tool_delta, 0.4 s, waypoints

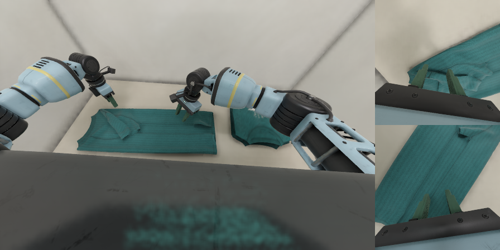R -31 490 360, -34 93 -9, -68 -18 71, 38. L -393 489 448, -1 100 -1, 76 0 -66, 46. Base. Camera 1374, 0 85 53, 100 0 0

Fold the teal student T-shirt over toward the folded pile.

R553520525484512536499 L476480505500501534499 B500500500
